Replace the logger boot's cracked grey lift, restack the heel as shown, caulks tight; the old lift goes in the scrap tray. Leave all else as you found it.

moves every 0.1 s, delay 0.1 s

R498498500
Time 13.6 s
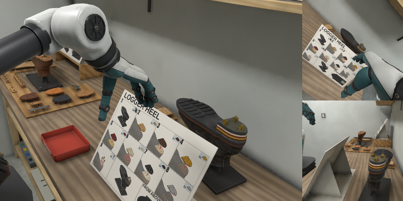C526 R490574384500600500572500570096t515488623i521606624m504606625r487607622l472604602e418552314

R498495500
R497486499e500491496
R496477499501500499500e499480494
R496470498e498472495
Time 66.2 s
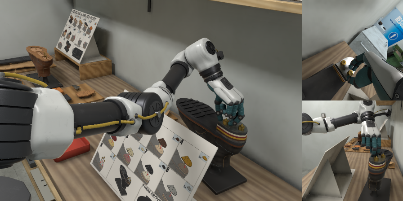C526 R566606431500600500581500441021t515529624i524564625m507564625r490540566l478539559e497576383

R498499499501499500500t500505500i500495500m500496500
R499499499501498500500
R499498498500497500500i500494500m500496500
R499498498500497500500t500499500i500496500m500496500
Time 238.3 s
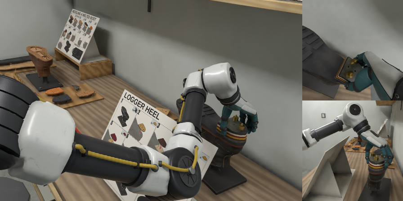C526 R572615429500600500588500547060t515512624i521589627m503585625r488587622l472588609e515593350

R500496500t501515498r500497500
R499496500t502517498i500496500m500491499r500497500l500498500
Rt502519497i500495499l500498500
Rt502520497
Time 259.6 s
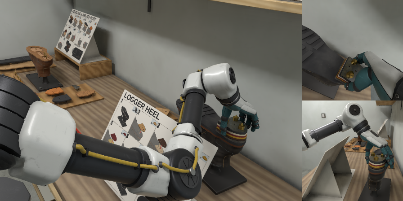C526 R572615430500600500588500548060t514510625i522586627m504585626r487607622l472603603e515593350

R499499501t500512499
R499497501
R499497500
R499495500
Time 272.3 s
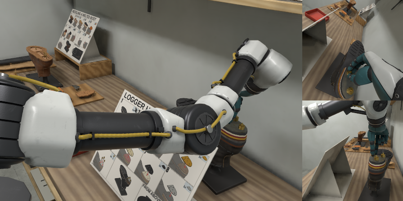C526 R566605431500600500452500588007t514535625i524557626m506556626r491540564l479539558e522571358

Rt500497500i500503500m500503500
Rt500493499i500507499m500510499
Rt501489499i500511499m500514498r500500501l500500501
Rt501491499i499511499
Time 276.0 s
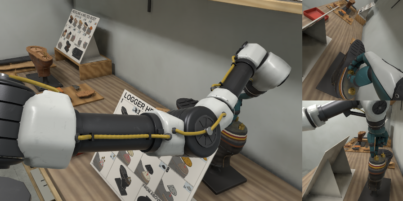C526 R566607431499600500452500588009t515535624i524559624m506559624r490541557l478541552e522572358

Rt501508498i499498500m500497500r499501499
Rr499501499
R498497499m500497499r500502499
R497496499
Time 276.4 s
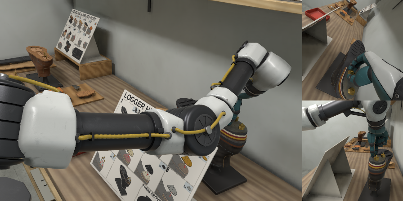C526 R566607431500600500452500588010t515534624i523559625m506558625r490542556l478542551e522572359

R497495499t500510497
hold
hold
Rt500505498
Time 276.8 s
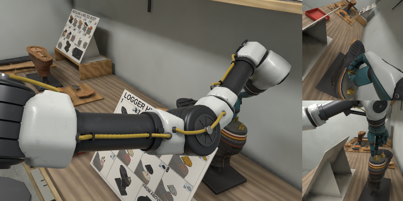C526 R566606431500600500452500588008t515536624i523559625m506558625r490544556l478542551e522572358

Rt501506498r500499501
Rt501507498i500497499m500497499
R498496499t501508498
R498496499
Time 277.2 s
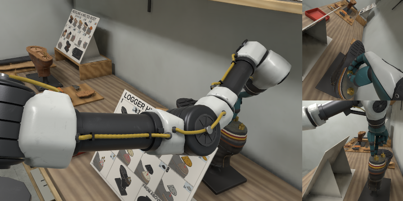C526 R566606431500600500452500588007t515535624i523558625m506557624r490543556l478542551e522572358

R497497499t500508498r499501499
Rt500506498
Rt500505499i500499500m500498499r500500501
Rr500499502l501499501
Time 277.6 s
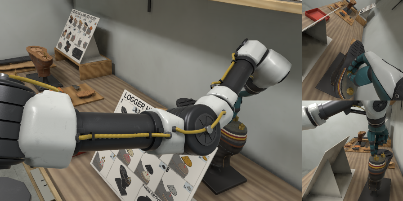C526 R566605431500600500452500588007t515536624i523557624m506557625r490543556l478542551e522571358

Ri500499500l501499502
Rt501504499i500499500m500499499l500500501
R498499499t500501500i500499500m500499500r500501499l500501499
Rt500499500i500501500m500502500
Rt500497499i500504499m500504500l500500499
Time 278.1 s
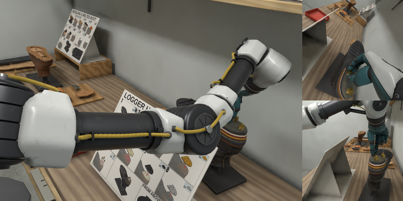C526 R566604431500600500452500588009t515534624i524558625m506558625r490543557l478542552e522571359

Rt500493499i500508500m500509500r500499501l500499501
Rt500492499i500508500m500509500r500498503l500498503
Rt500493501m500506501r500499503l500499502
Rt500498501i500503501r500497504l501499505
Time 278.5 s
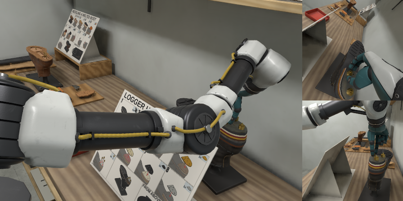C526 R566605431500600499452500588025t515526623i524566625m506567625r490542559l478540553e522571359

R499498497500505500500r500497504
R499498497500517500500l500500503
R499499498500529499500r500500502l500500502
R498499498501538499500l500500502
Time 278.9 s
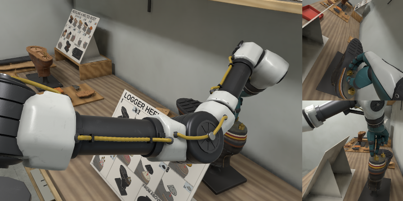C526 R566605431500600499466501594027t515525625i524568626m506568626r490539563l478540557e523574355

R497500498501542500500r500501501
R497500499501544501500r500501501
R497500500501545500500r500501502
R498500501501543500500
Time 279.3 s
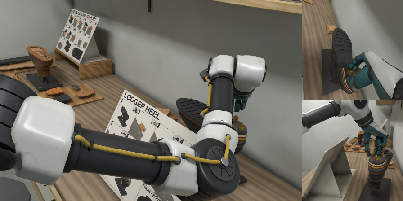C526 R566606430500600500524500597027t515525625i524568626m506568626r490540565l478540559e527580339

R499501500500538500500
R499500500500527500500
hold
R501500498499504500500
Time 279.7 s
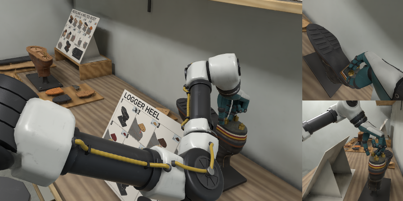C526 R565606431500600501564499577027t515525625i524568626m507568626r490540566l478540559e522587341

hold
R501500497m499500500
Rt500508500i500494500m499493500
R501500497499501501500t500511500m499489500
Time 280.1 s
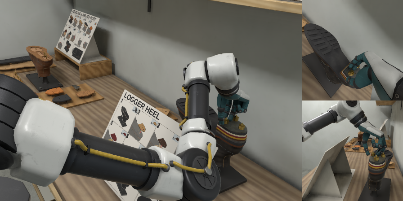C526 R565606431501600501565499576027t515526625i524568626m507567625r490540566l478540559e522588342

R502501497499502501500t500506500i500493500m499494500
R501501497499503501500t500503500i500493500m500494500
R500501498499504500500t500505498i499497499m500499499
R500501499500505501500t501510497i499497498m499497498r500500498l501500498
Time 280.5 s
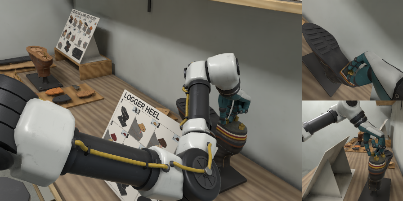C526 R566606430500600500567500574012t515532625i524559626m507560626r490540566l478540559e522588342

R500500499500508501500t501514495i499496497m499496497r500500497
R500500498499517501500l501500497
R500500499499527500500i499495499m500495498r500500497
R499499500499537500500m500497499r500500497l500500498
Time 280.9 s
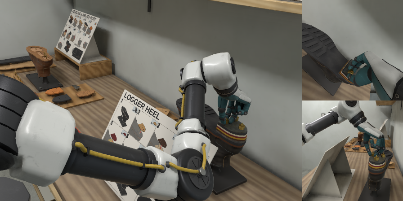C526 R566606430500600500579500561008t516535624i524559624m506558624r490540563l479540557e519590345

R499499500499543500500l500500498
R499499500499545500500r500500497l500500498
R499499499499546500500l500501498
R499499499499547500500
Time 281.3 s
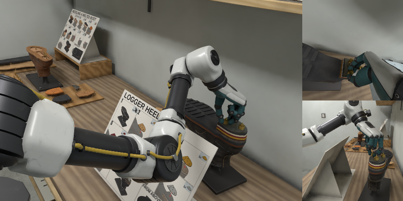C526 R566606430500600501600500506010t515533624i524558625m506558624r490540560l479540554e507593362

R499499499499545500500r500501498l500501498
R499499499499539500500
R499499499499531500500
R499499498500518500500t503513497r500501498l500501499
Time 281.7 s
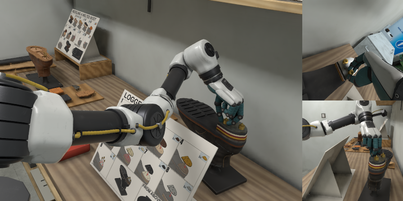C526 R566606431500600500586500450010t514533624i523558625m506558624r490541558l479541552e499582379

hold
Rt504514496l500501499
Rr499502499
hold
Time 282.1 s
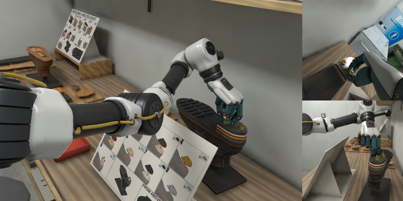C526 R566606431500600501581500441010t514533624i524558625m506558624r490542556l478542551e497577382

R500499499499491500500
R500499499499478500500
R500499499500465500500
R500499498500456501500
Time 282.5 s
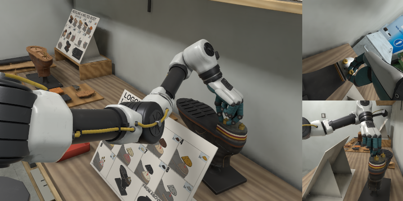C526 R566606431500600500590500457010t515533624i523559625m506558624r490543556l478542551e498581380

R500499499500450501500
R500499499500448500500
R500499499500446500500
R499499500500446500500
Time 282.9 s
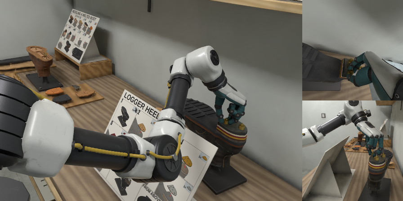C526 R566606430500600500597500524010t517533625i523559625m506557624r490543556l478542551e507593362

R499499500500447501500
R499499500500447501500t499514496i499495498m500498500
R499499500500448501500
R498499500501451501500
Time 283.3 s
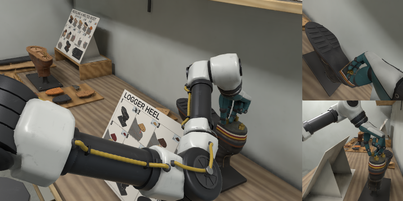C526 R566606430500600499556501583010t517534624i524560625m506558625r490543556l478542551e522588342

R498499500501454501500
R499499500501456501500
R499499500500456500500
R498499500500459500500
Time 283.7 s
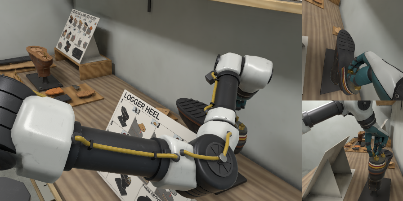C526 R566606430500600499495501600010t517535624i524560625m506558625r490543556l478542551e527579341

R498499500501463500500t498512496i499493498m500496498
R497499500501474501500
R497499499500487500500
hold
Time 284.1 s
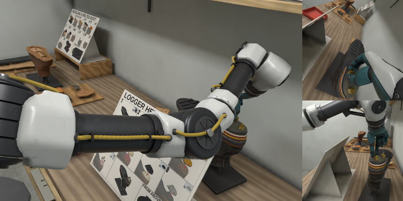C526 R566606431500600500453500588010t516534624i524559625m506558625r490543556l478542551e523573357

hold
R498499499500500500500
R498497499
R498496500
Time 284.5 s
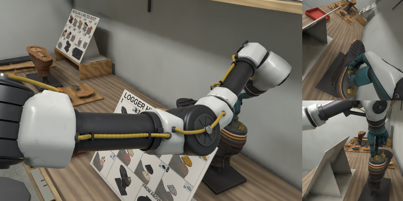C526 R566606430500600500452500588010t515534624i524559625m506559625r490543556l478542551e522572358

hold
hold
hold
R497497499t501504499i499498500m500499500r500500501
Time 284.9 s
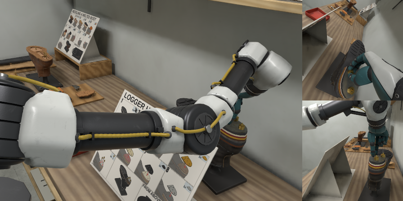C526 R566606430500600499452501588004t514537623i524557625m506557624r489543555l478542551e522571359

Rt501499500i500501500m500501500
Rt501497500i500502500m500503500
Rt501496500i500504500m500505500
Rt500491500i500509500m500509500r500498503l500498503
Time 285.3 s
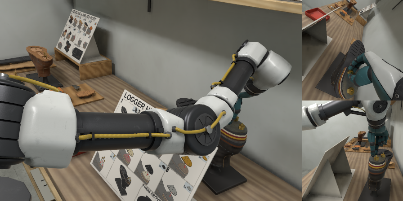C526 R566606431500600500452500588009t515535624i524559625m506559624r489543556l478542551e522572358

Rt500491500r500499504l500499503
Rt500494500i500505500m500505500r500498506l500498505
Rm500502501r500500504
Rr500500502l500500503
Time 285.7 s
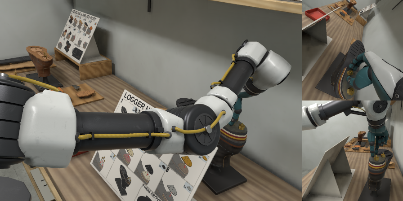C526 R566606431500600500452500588026t515526624i524567625m506567624r490541561l478540555e522571359

Rr500500502l500500502
R498496498r500500502
R498491499l501500501
R498487499r500499501l501500501
R498485499r500499501
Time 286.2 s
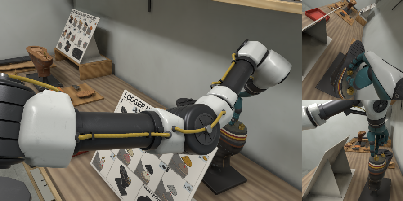C526 R566605431500600500452500588027t515525624i524567625m506568625r490542564l478540558e522571359

R499487498500503500500
R500491498500510500500r500499501l500499501
R502496497500520500500
R504497496500532500500
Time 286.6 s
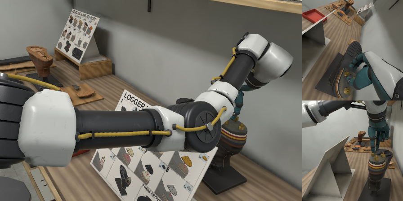C526 R566600431500600500457500590027t515525624i524567625m506568625r490540565l479540559e523571358

R504496497501540500500
R503495498501544500500
R503495499501546500500
R503496499501548500500
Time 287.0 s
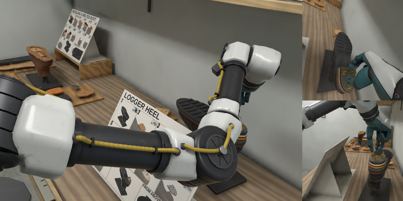C526 R569600430500600500507500600027t515525624i524567625m506568625r490540566l478539559e527577343

R504496499501549500500
R505496499500547500500
R505496500500543500500
R503497500499533500500
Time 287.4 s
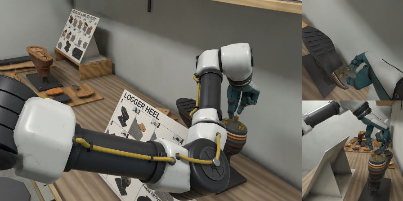C526 R571598430500600501567499574027t515525624i524567625m506568625r490540566l478539559e523584345

R500498499499521500500
R499498498499509500500
hold
hold
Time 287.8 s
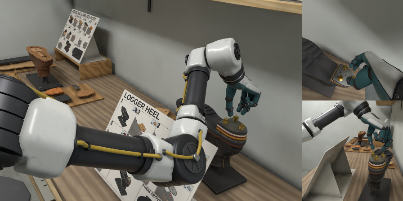C526 R572598430500600500588499548027t515525624i524567625m506568625r490540566l478539559e517587354

R499499499500500500500
hold
R498498500t500498501i500504501m500501500
Rt500489503i500514503m500509502r500499506l501500502
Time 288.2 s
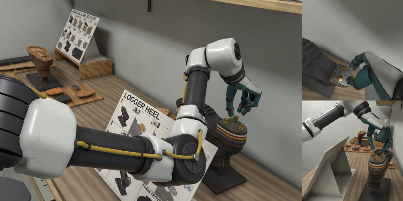C526 R572598430500600500588499548027t515525624i524567625m506568625r490540566l478539559e517587354

Rt500476502i499524502m500522502r499505532l502497517
Rt501469499i498531499m499532501r498535553l498515542
Rt501473496i497522497m498525499r498565546l493548545
Ri498514497m498518498r499560522l492563525
